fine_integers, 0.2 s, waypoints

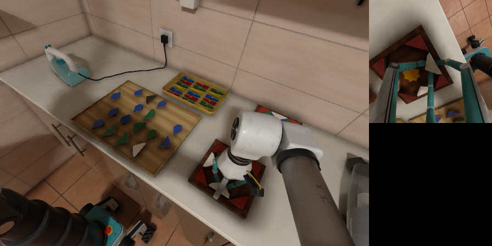R 396 -445 43, 0 0 -100, -47 88 0, 28, tips 0 -20 199, 19 11 199, -17 10 199. Base. Camera 144 -430 598, 56 31 -76, 54 -84 5
39622,-44522,4343,-7658,30450,-45,2838,0,-2013,19913,1884,1124,19928,-1688,1018,19933,0,0,0

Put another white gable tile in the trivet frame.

39622,-44535,3613,-7659,30442,-43,1391,0,-1510,19794,1060,662,19656,-1030,725,19730,0,-7,0
